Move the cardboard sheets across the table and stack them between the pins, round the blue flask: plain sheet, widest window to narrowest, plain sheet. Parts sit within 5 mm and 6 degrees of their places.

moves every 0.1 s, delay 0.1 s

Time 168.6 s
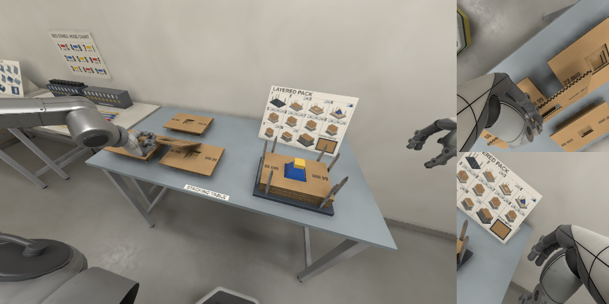C541 R637574330501600508533492594056t513515634i526587635m507587635r489543571e651529215 L425590375529519594506402519000t518455632i524446634m506449632r489453560e357524279 E514541

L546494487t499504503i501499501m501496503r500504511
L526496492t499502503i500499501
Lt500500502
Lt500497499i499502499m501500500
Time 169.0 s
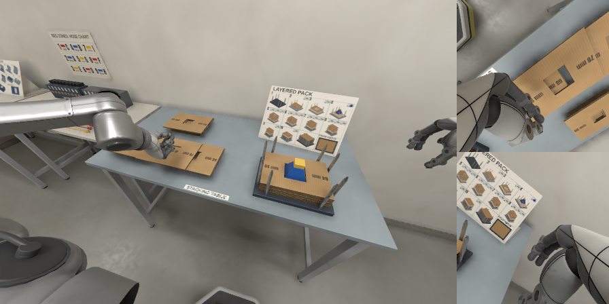C541 R637574329501600508533492594056t513515634i526587635m507587635r489543571e651529214 L443588370529518594505402517000t517457634i526445636m506447634r489457569e358536292 E514541

Lt501488495i498507497m499505497r500499498
L493499498498500501500t501491496i499504498m499503498r500499498
L481498498493500502500t499504499i501493500m500491500r500500499
L468497496488500503500t497517501i501483501m501481502r500500502
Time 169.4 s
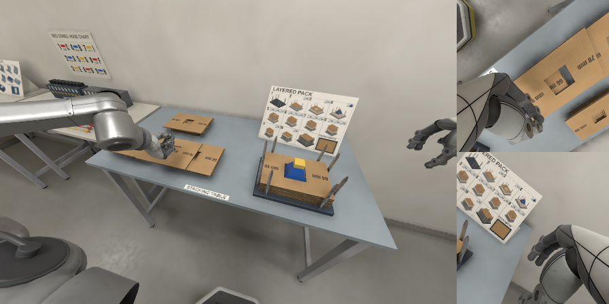C541 R637574329501600508533492594056t513515634i526587635m507587635r489543571e651529214 L442588370529519594506402518000t518455633i525445635m506447634r489456569e358536291 E514541

L458496495486500504500t496521502i501483501m501478502
L453497495484500505500t497516501i499485500m500485501
L452498496483500505500
L457507497485499504500
